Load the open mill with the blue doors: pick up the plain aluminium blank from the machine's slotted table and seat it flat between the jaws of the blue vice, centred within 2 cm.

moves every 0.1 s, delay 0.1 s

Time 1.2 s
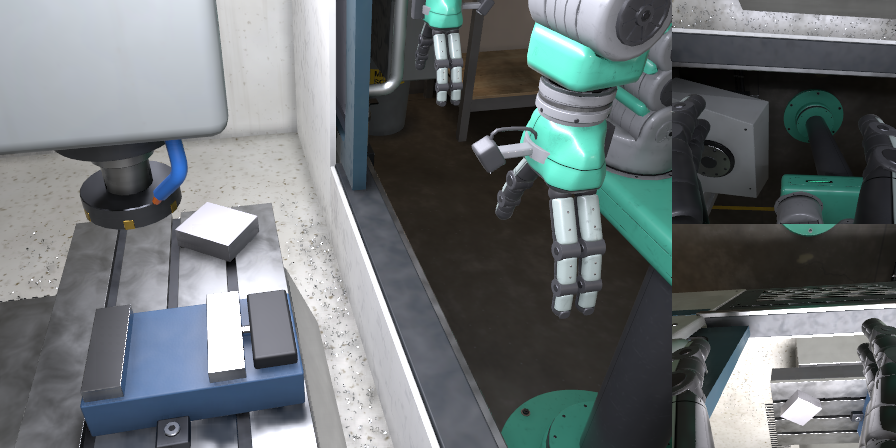C536 R547596491501600500519500402126t500425646i512574647m488574647e605501501 L556591370499600500482500598126t500575645i512426647m488426647e612503391

hold
R505500501 L494503507501501501500
R514500503 L485507516502503503500
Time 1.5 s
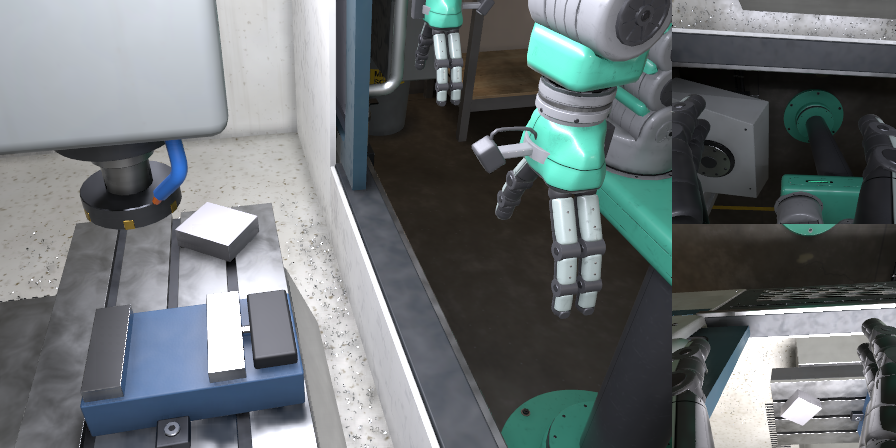C536 R547596491501600500519500402126t500425646i512574647m488574647e605501501 L556591370499600500482499598126t500575645i512426647m488426647e612503391

R524500505 L477510527502505506500
R532499506 L471513535503506508500
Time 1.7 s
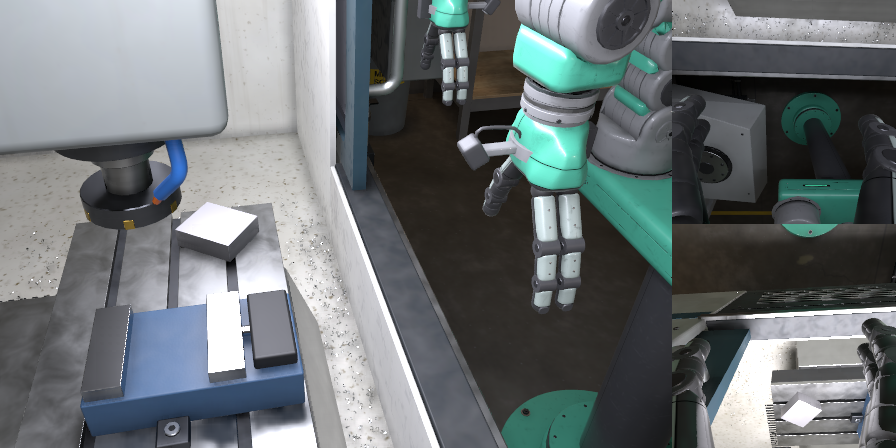C536 R550597492501600500519500402126t500425646i512574647m488574647e607501502 L552593374497600502484497599126t500575645i512426647m488426647e611504392

R535497509 L467515540503506509500
R534499514 L465516541503507510500
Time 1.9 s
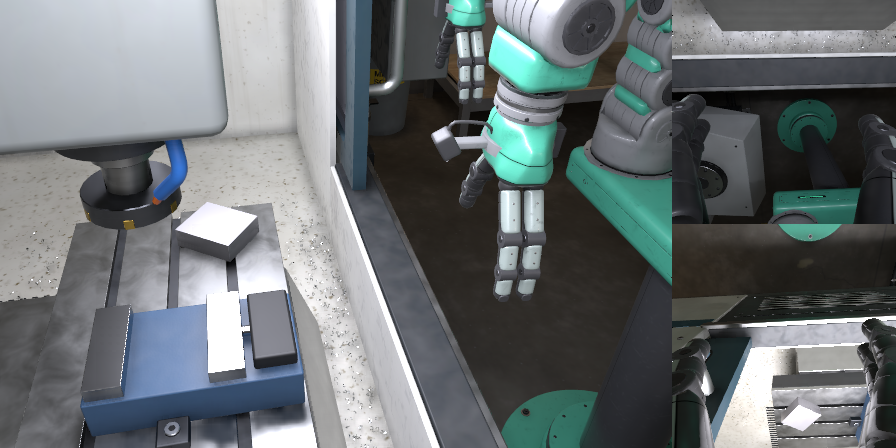C536 R557596493500600500519500402126t500425646i512574647m488574647e614500503 L545596382491600504489495599126t500575645i512426647m488426647e609505395

R531500520 L463515541503507510500
R528500525 L461514541504507510500
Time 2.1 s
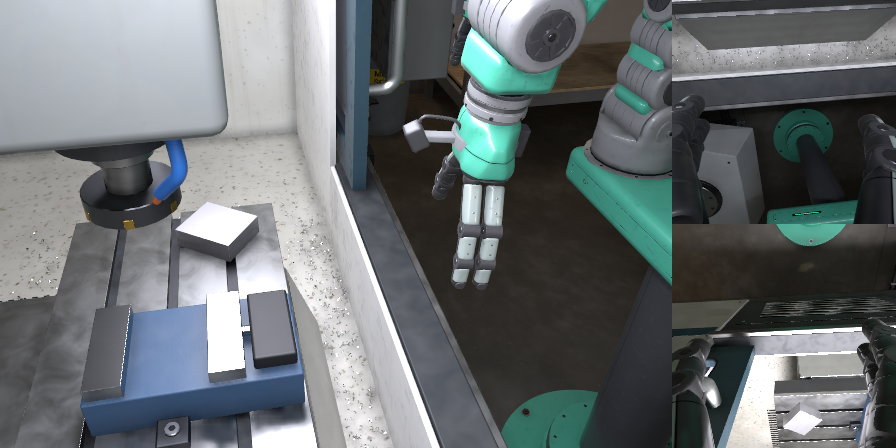C536 R564596497500600500519500402126t500425646i512574647m488574647e621499505 L538599391485599507495492600126t500575645i512426647m488426647e606507398

R524500524 L461514540503507511500
R519499520 L464514540503507511500
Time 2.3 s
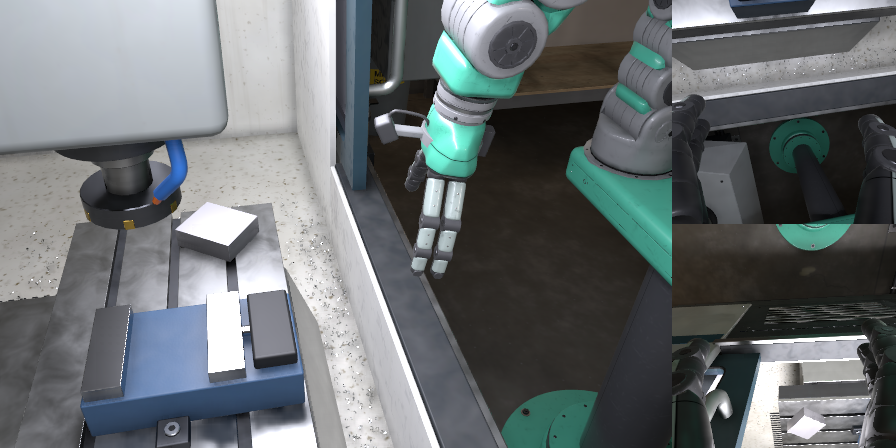C536 R570597502500600500519500402126t500425646i512574647m488574647e626498509 L529602399480597510500490599126t500575645i512426647m488426647e602510400

R511500513e510499504 L465514540502507511500
R505500506 L464515540502506511500
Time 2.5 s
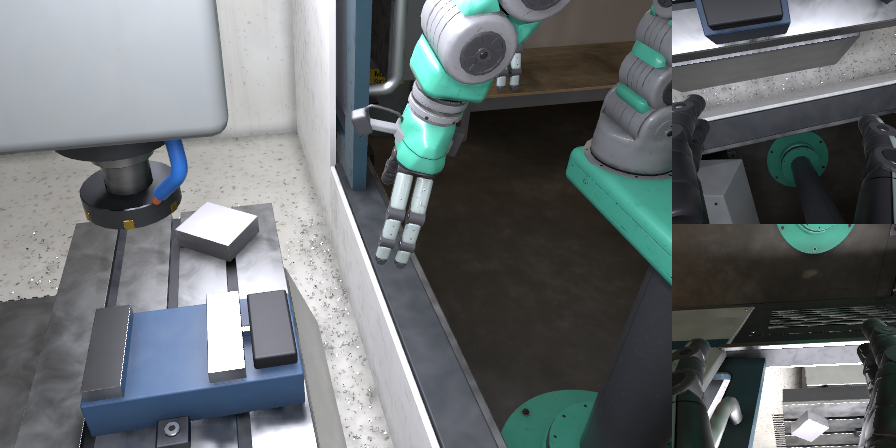C536 R574596506500600500519500402126t500425646i512574647m488574647e631498512 L522605407474596513506488599126t500575645i512426647m488426647e598512403

L464515540502506512500
L466515540502507512500
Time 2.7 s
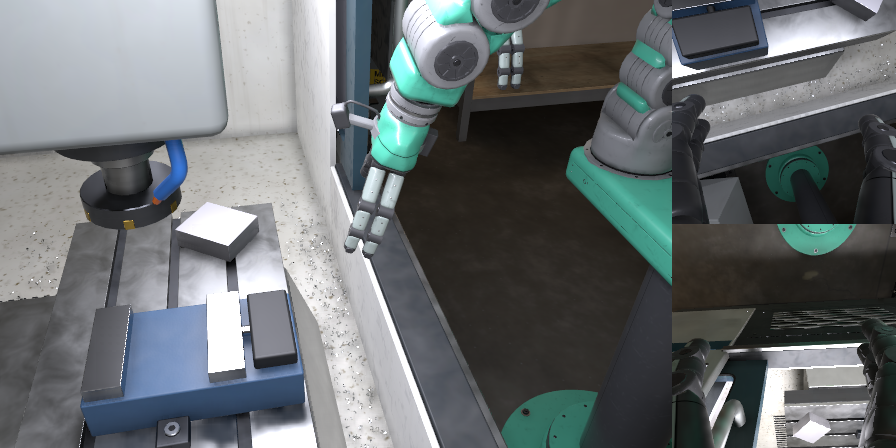C536 R574596507500600500519500402126t500425646i512574647m488574647e632498512 L514608416468593515511488599126t500575645i512426647m488426647e595515407

L467514540502507511500
L465516539502506512500
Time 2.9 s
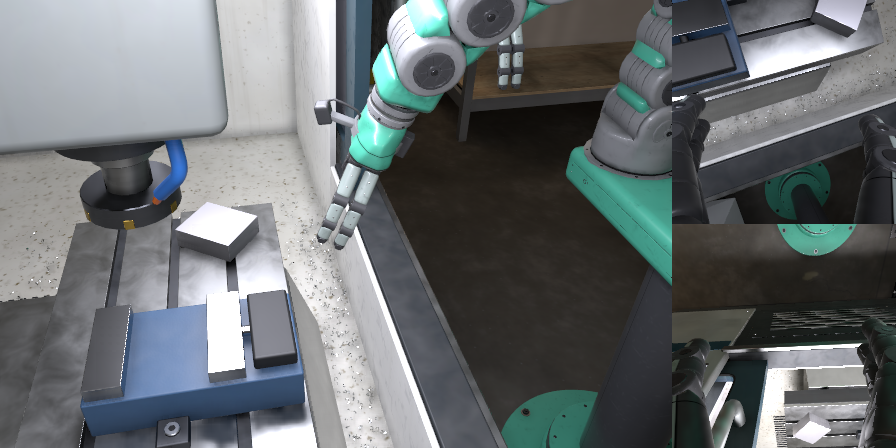C536 R574596506501600500519500402126t500425646i512574647m488574647e632498512 L507611424462590518517488598126t500575645i512426647m488426647e591519410

L464518539502506512500
L462518538501506512500
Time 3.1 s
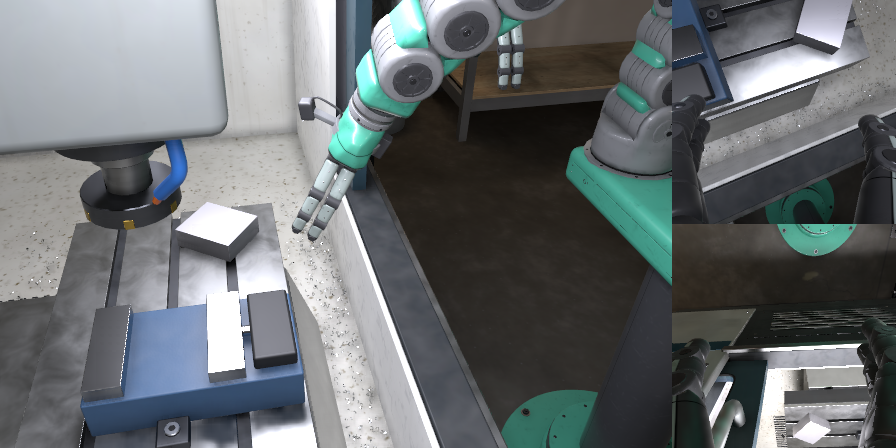C536 R574596506501600500519500402126t500425646i512574647m488574647e632498512 L499614432456587521523488597126t500575645i512426647m488426647e587522413

L461518537501506512500
L460519536501506512500
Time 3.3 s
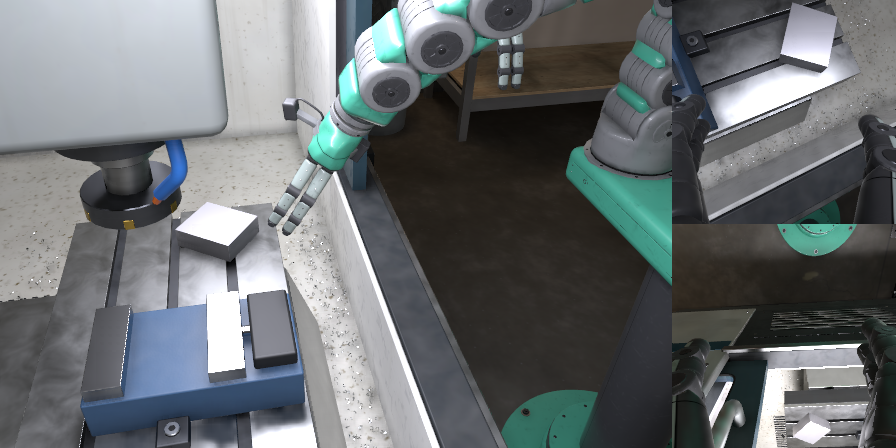C536 R574596506501600500519500402126t500425646i512574647m488574647e632498512 L491618440451584524528489595126t500575645i512426647m488426647e582527417

L460523534500505512500
L460525533500505513500
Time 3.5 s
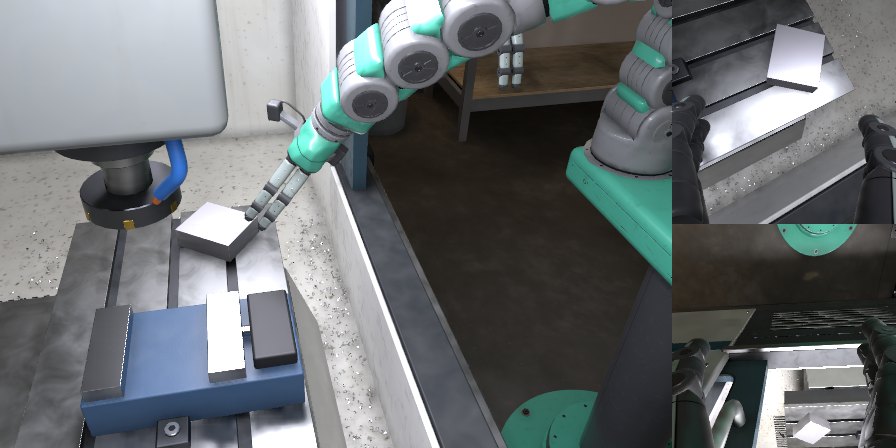C536 R574596506501600500519500402126t500425646i512574647m488574647e632498512 L483622448446580527533491594126t500575645i512426647m488426647e576533420

L461527530500505513500
L462528527500505512500
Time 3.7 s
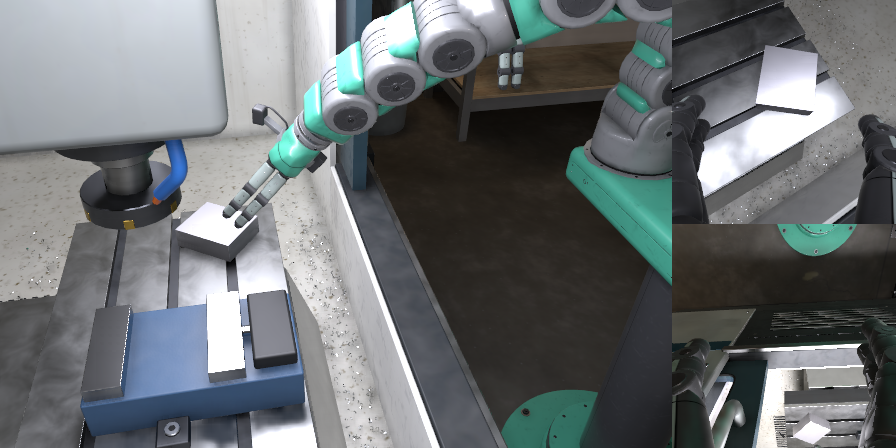C536 R574596506501600500519500402126t500425646i512574647m488574647e632498512 L474628455441575529537494593126t500575645i512426647m488426647e570540424

L467525520500504511500
L475523512500502509500
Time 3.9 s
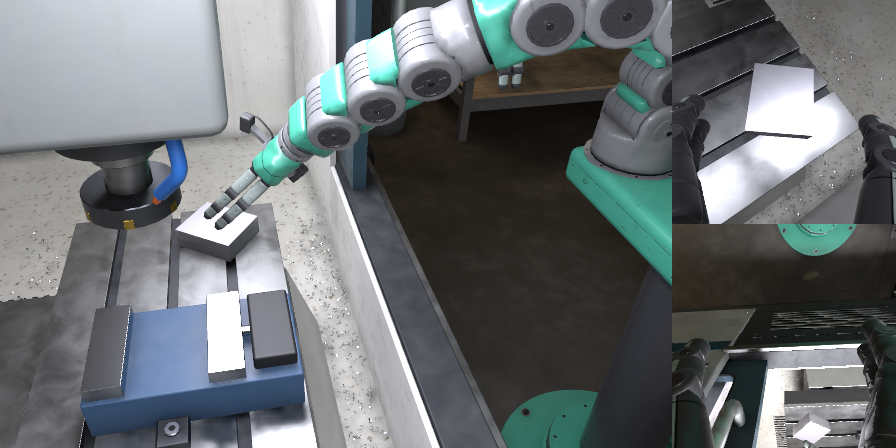C536 R574596506501600500519500402126t500425646i512574647m488574647e632498512 L466633460437571531541497591126t500575645i512426647m488426647e565548427

L485516505500501506500
L493508501
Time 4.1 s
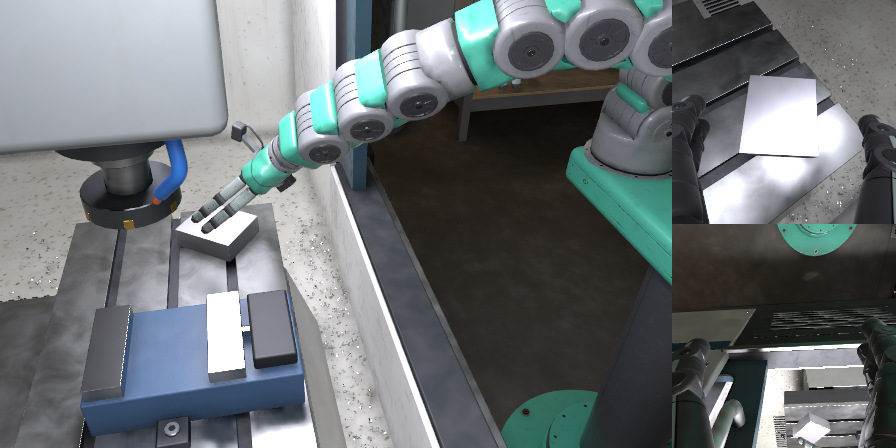C536 R574596506501600500519500402126t500425646i512574647m488574647e632498512 L462637462434568532542499591126t500575645i512426647m488426647e561555428

hold
hold
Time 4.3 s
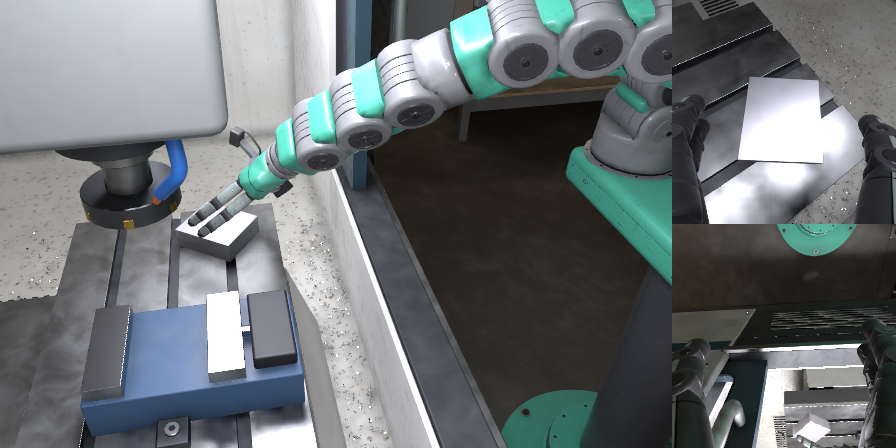C536 R574596506501600500519500402126t500425646i512574647m488574647e632498512 L461639462433567532543499590126t500575645i512426647m488426647e560558428

hold
hold
L495511502
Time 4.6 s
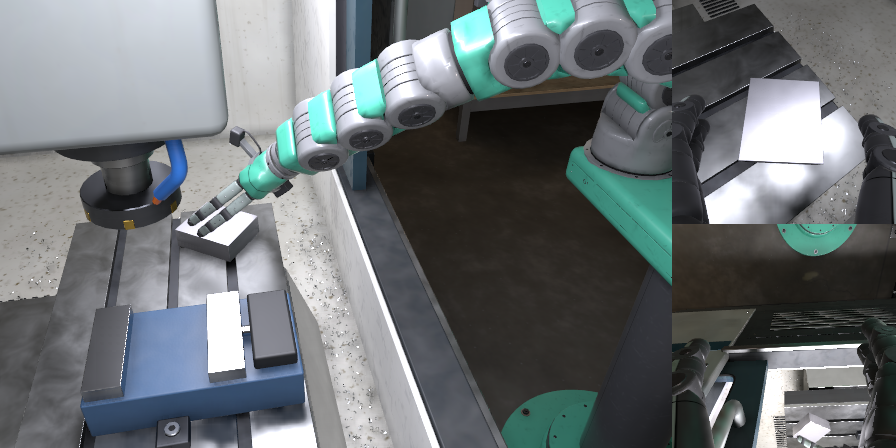C536 R574596506501600500519500402126t500425646i512574647m488574647e631498512 L461638462433567532542500591126t500575645i512426647m488426647e560558428

L489523504
L488530505500500501500
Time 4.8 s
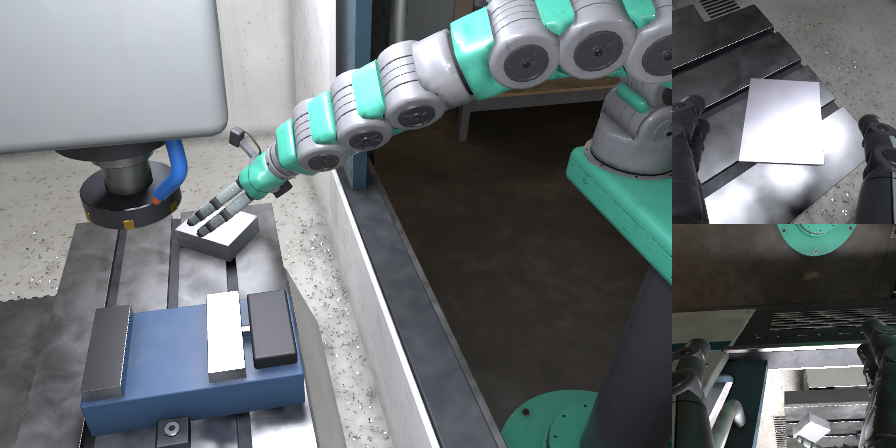C536 R574596506501600500519500402126t500425646i512574647m488574647e632498512 L460640462433567532542500591126t500575645i512426647m488426647e560560429

L490530504
L493527503
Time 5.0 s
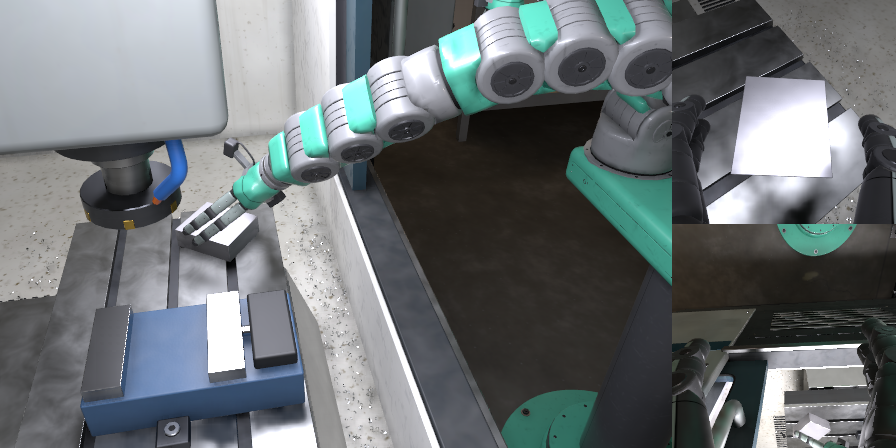C536 R574596506501600500519500402126t500425646i512574647m488574647e632498512 L457645463433567532543500590126t500575645i512426647m488426647e557566430

L495518501
L498509501
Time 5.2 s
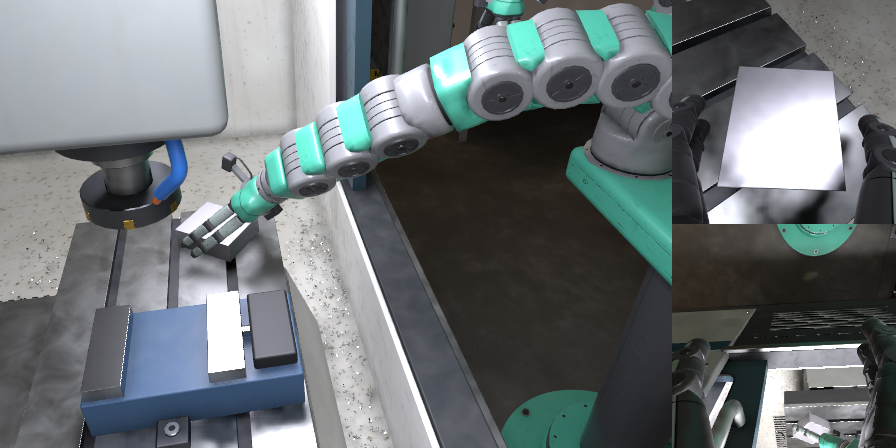C536 R574596506501600500519500402126t500425646i512574647m488574647e632498512 L456652464433567532543500590126t500575645i512426647m488426647e556571432

L500504500
hold
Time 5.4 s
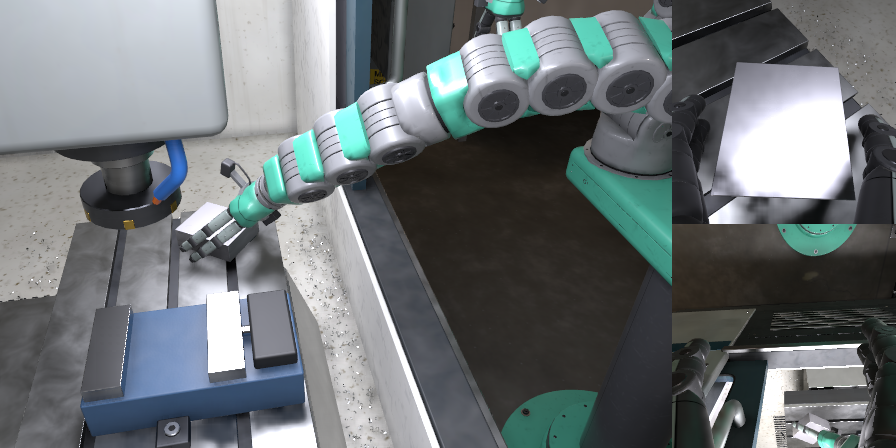C536 R574596506501600500519500402126t500425646i512574647m488574647e632498512 L455654464432566532543500590126t500575645i512426647m488426647e555574433

hold
L500501500t500497500i500503500m500503500
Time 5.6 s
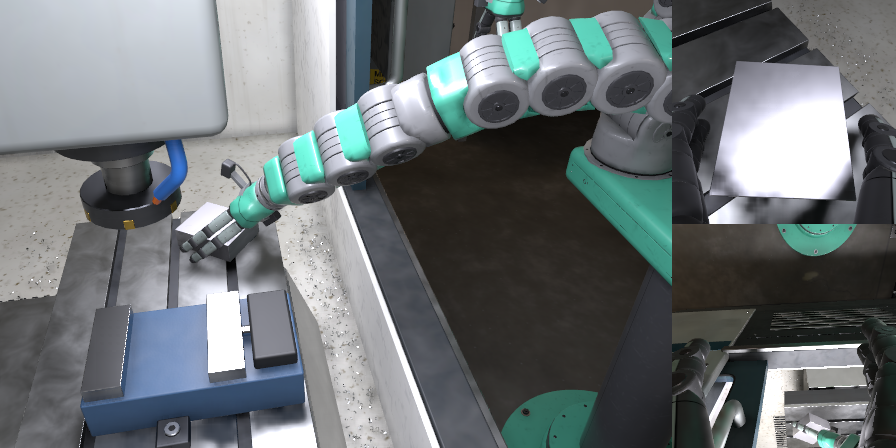C536 R574596506501600500519500402126t500425646i512574647m488574647e632498512 L455654464432566532543500591126t500575645i512426647m488426647e555574433

Lt500492500i500509500m500509500
Lt500488500i500512500m500512500
Lt500489500i500511500m500511500
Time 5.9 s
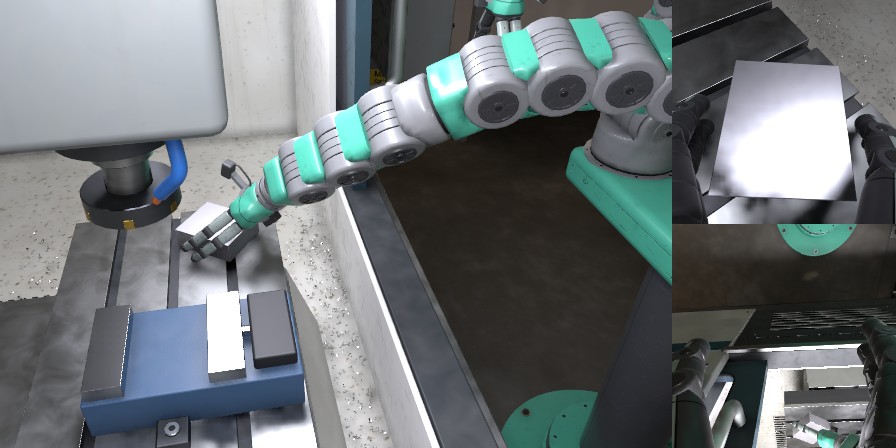C536 R574596506501600500519500402126t500425646i512574647m488574647e631498512 L455654464432566532543500591121t500570646i512432647m488432647e555574433

Lt500491500i500511500m500511500
Lt500493500i500511500m500511500
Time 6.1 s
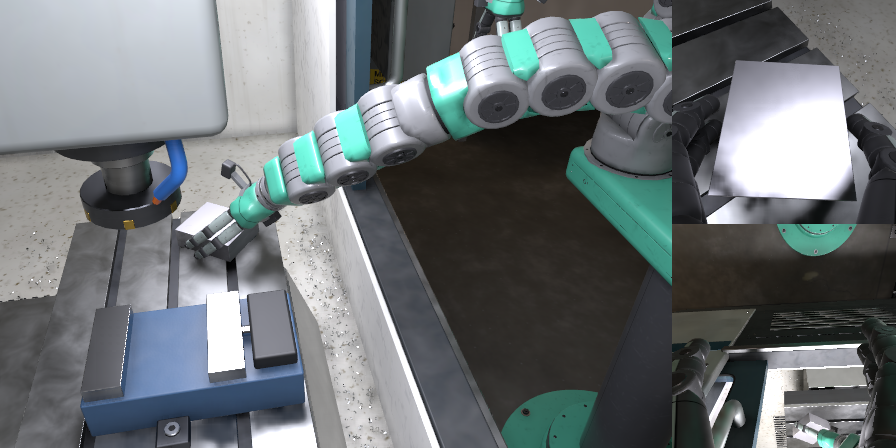C536 R574596506501600500519500402126t500425646i512574647m488574647e631498512 L455654464432566532543500591107t500563646i512439647m488439647e555574433

Lt500495500i500511500m500511500
Lt500495500i500511500m500511500
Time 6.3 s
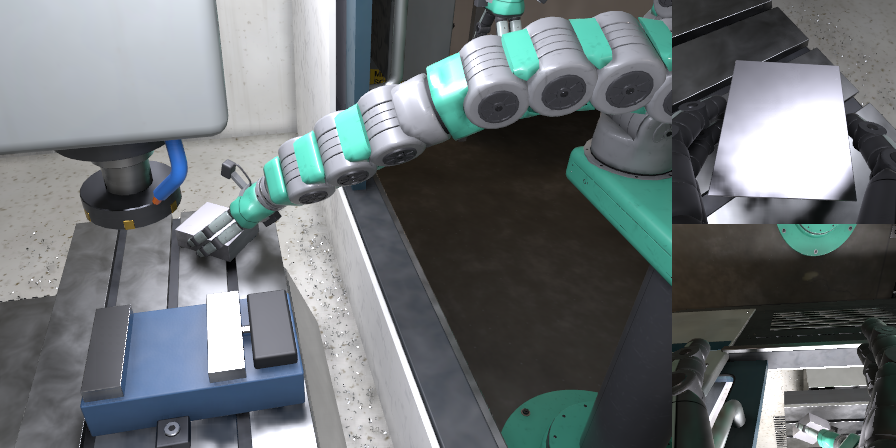C536 R574596506501600500519500402126t500425646i512574647m488574647e631498512 L455654464432566532543500591096t500558646i512446647m488446647e555574433

Lt500494500i500499500m500499500
Lt500499500i500503500m500503500
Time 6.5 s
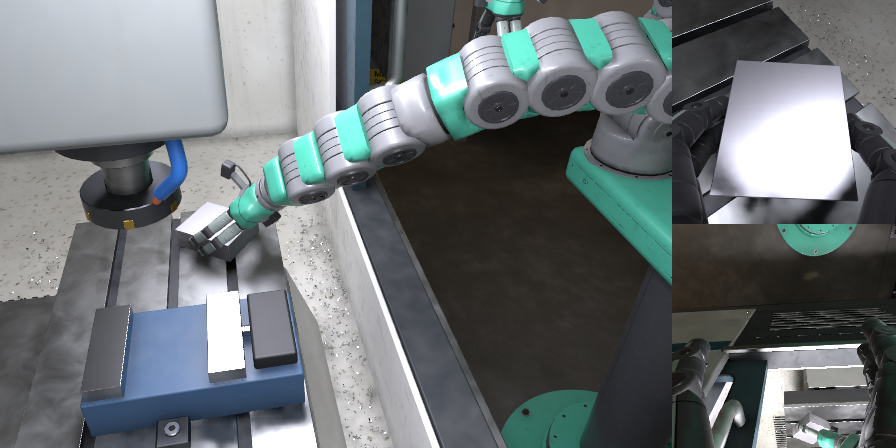C536 R574596506501600500519500402126t500425646i512574647m488574647e631498512 L455654464432566532542500591092t500557646i512448647m488448647e555574433

Lt500489501i500510500m500510500
Lt500480501i500520500m500520500
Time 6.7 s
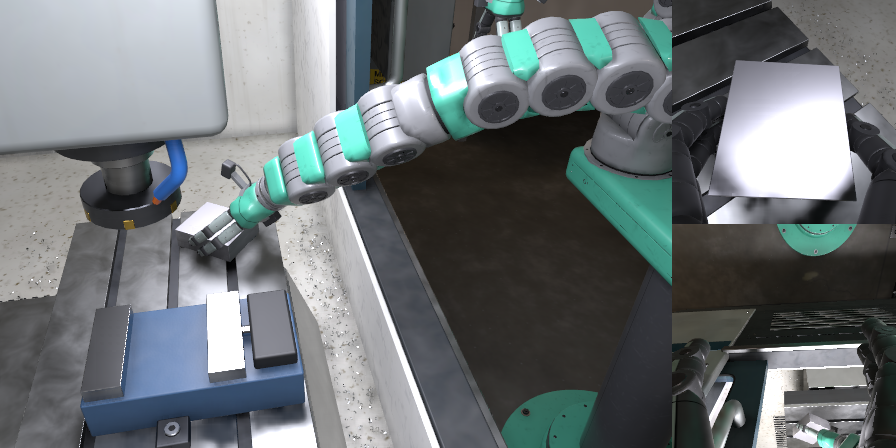C536 R574596506501600500519500402126t500425646i512574647m488574647e631498512 L455654464432566532543500591092t500556646i512448647m488448647e555574433

Lt500477500i500521499m500521499
Lt500474498i500524498m500524498
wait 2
Lt500474499
L501499500
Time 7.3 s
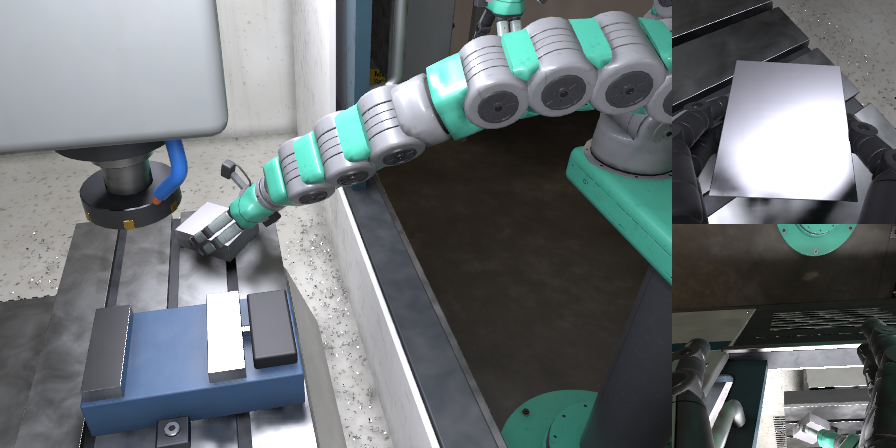C536 R574596506501600500519500402126t500425646i512574647m488574647e631498512 L455654464432566532542500591089t500555645i512449647m488449647e555574433

L501494500501502500500
L500490500501505500500
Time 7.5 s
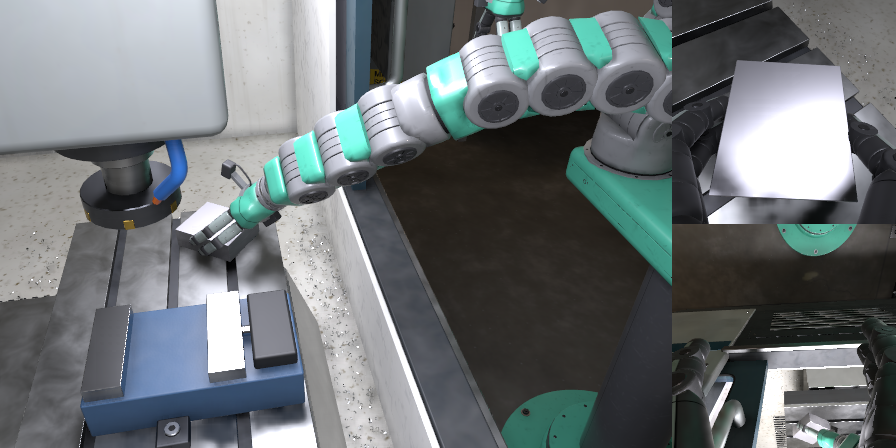C536 R574596506501600500519500402126t500425646i512574647m488574647e631498512 L455654464432566532543500590089t500555645i512449647m488449647e555574433

L499490499500510500500
L500495498500515500500
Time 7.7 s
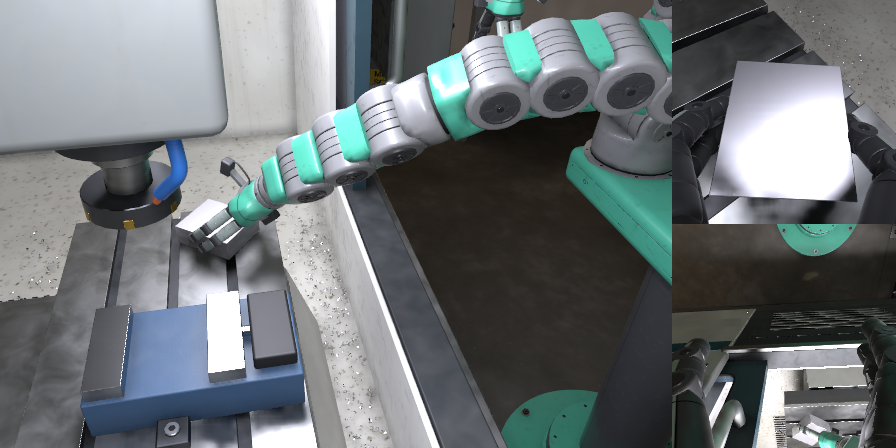C536 R574596506501600500519500402126t500425646i512574647m488574647e631498512 L455652465434566535547500588089t500555645i512449647m488449647e556574432

L500495496500517500500
L500495497501518501500e493522492
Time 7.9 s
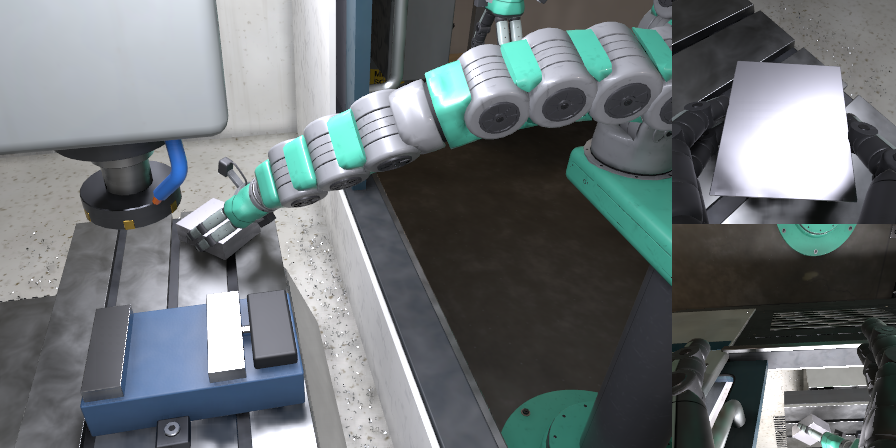C536 R574596506501600500519500402126t500425646i512574647m488574647e631498512 L455652464439567543557500582089t500555645i512449647m488449647e555576430

L498495497501518501500e490526494
L498498498500518501500e487528494
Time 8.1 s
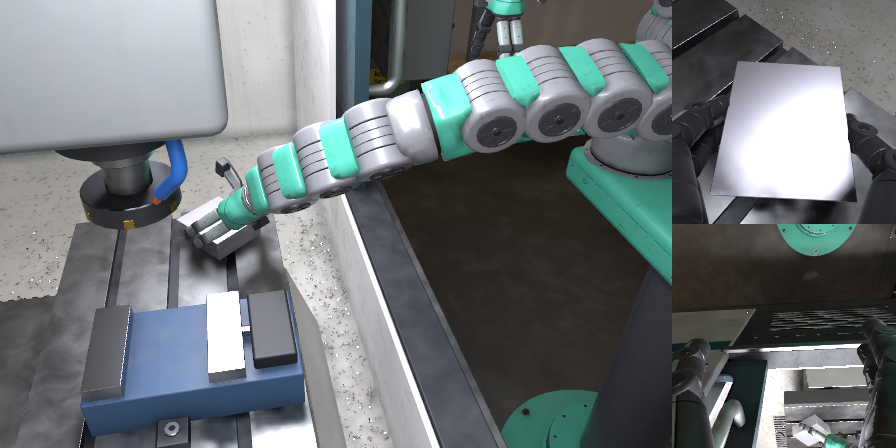C536 R574596506501600500519500402126t500425646i512574647m488574647e632498512 L456652464445567551567499574089t500556645i512449647m488449647e553580428

L498496498500516501500e485525491
L499497500501514501500e486524491
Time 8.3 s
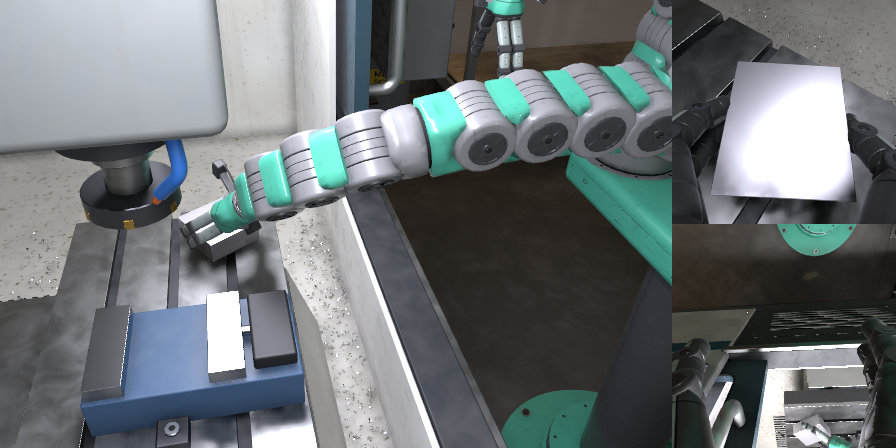C536 R574596506501600500519500402126t500425646i512574647m488574647e632498512 L455652464452567557576500565089t500556645i512449647m488449647e551586427

L499499499501511501500e487523489
L498500499501509501500e489521490
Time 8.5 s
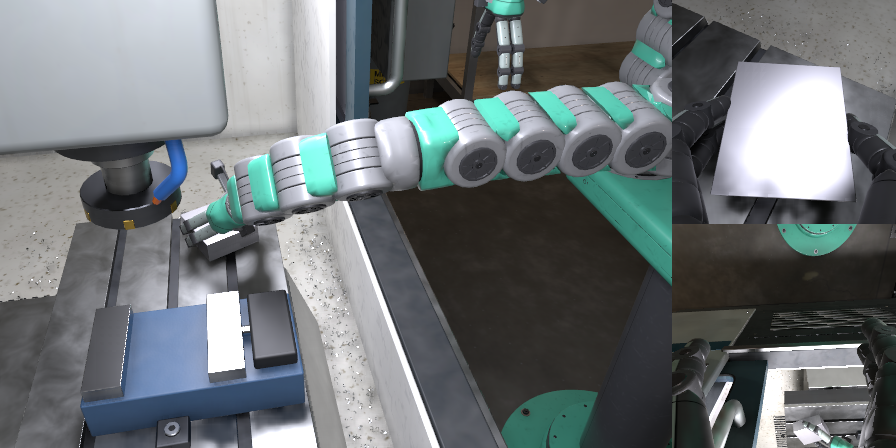C536 R574596506501600500519500402126t500425646i512574647m488574647e632498512 L455652464458567561582500557089t500556645i512449647m488449647e548591425

L500505499501506500500e492516493
L501505500501503500500e496510495
